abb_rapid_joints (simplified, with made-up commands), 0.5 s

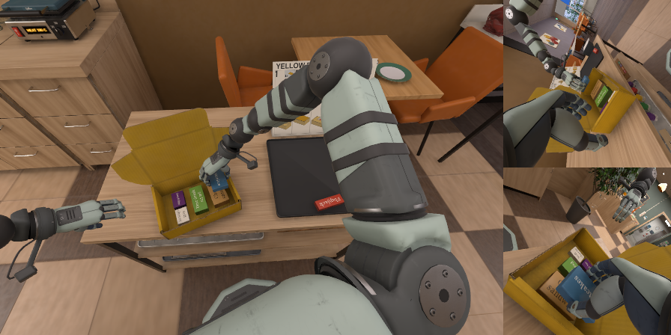R joints 119 15 18 95 -16 -25 -85, 487 -79 851, 0 0 -100, 5 100 0, 47, tips 13 10 105, 17 69 105, 3 69 105, -11 69 102. L joints 139 36 -8 112 -31 -28 -110, 450 220 913, 26 -16 -95, 0 99 -17, 48, tips 13 -9 105, 18 -69 105, 3 -70 105, -10 -70 102. Torso joints 708. Base. Head -25 55. Camera 120 -29 1430, 52 -24 -82, -42 -91 0
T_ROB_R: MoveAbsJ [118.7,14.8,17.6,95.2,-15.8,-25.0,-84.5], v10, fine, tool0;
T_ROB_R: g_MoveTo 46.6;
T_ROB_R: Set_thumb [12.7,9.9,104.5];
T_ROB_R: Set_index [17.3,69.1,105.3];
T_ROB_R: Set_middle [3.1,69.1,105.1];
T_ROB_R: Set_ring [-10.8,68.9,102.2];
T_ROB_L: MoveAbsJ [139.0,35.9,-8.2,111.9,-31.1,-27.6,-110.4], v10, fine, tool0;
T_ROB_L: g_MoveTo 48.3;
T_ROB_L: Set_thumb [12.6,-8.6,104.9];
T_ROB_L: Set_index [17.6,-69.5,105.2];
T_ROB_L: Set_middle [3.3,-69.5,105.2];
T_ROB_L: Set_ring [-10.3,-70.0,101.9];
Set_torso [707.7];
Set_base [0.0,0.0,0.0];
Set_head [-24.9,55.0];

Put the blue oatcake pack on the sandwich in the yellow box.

T_ROB_R: MoveAbsJ [107.6,11.7,17.9,86.6,-18.0,-23.7,-87.2], v150, fine, tool0;
T_ROB_R: g_MoveTo 31.9;
T_ROB_R: Set_thumb [12.8,33.4,100.4];
T_ROB_R: Set_index [16.8,56.2,103.5];
T_ROB_R: Set_middle [4.0,61.1,103.5];
T_ROB_R: Set_ring [-10.4,65.3,101.9];
T_ROB_L: MoveAbsJ [139.0,35.9,-8.2,112.0,-31.1,-27.7,-110.5], v10, fine, tool0;
T_ROB_L: Set_thumb [12.7,-8.3,104.9];
T_ROB_L: Set_index [17.6,-69.7,105.2];
T_ROB_L: Set_middle [3.3,-69.7,105.2];
T_ROB_L: Set_ring [-10.2,-70.1,101.9];
